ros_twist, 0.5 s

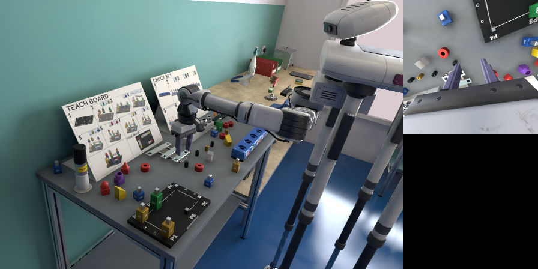R 639 294 1016, 0 1 -100, 32 95 0, 46. Base. Camera 304 1162 1579, 26 -85 -47, -93 -35 12

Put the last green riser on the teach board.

twist: {linear: {x: -0.008, y: -0.282, z: -0.006}, angular: {x: 0.00, y: 0.00, z: -0.17}}
gripper: {position: 0.046}
cmd_vel: {linear: {x: 0.000, y: 0.000}, angular: {z: 0.000}}
